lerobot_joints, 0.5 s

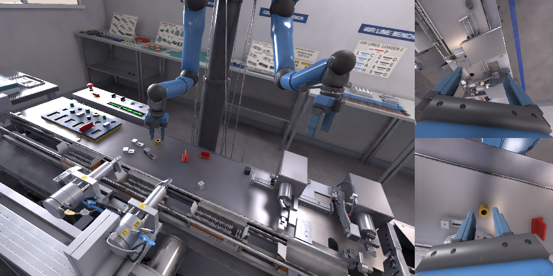R joints 33 -5 106 0 -101 -21, 352 -390 945, 0 0 -100, 21 98 0, 39. L joints -5 39 87 0 -113 28, 661 161 1185, 21 -2 -98, -38 92 -10, 94. Torso joints 845. Base. Camera 1152 -386 1523, -78 24 -58, 20 97 12
{"right_j1.pos": 32.6, "right_j2.pos": -5.2, "right_j3.pos": 106.1, "right_j4.pos": 0.0, "right_j5.pos": -100.9, "right_j6.pos": -20.8, "right_grip.pos": 41, "left_j1.pos": -5.4, "left_j2.pos": 38.8, "left_j3.pos": 86.6, "left_j4.pos": -0.1, "left_j5.pos": -113.3, "left_j6.pos": 28.5, "left_grip.pos": 100, "t1.pos": 845.0, "forward.pos": 0.0, "left.pos": 0.0, "turn_left.pos": 0.0}

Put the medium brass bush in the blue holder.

{"right_j1.pos": 32.6, "right_j2.pos": -5.4, "right_j3.pos": 103.4, "right_j4.pos": 0.0, "right_j5.pos": -98.0, "right_j6.pos": -20.8, "right_grip.pos": 41, "left_j1.pos": -5.4, "left_j2.pos": 38.8, "left_j3.pos": 86.6, "left_j4.pos": -0.1, "left_j5.pos": -113.3, "left_j6.pos": 28.5, "left_grip.pos": 100, "t1.pos": 845.0, "forward.pos": 0.0, "left.pos": 0.0, "turn_left.pos": 0.0}
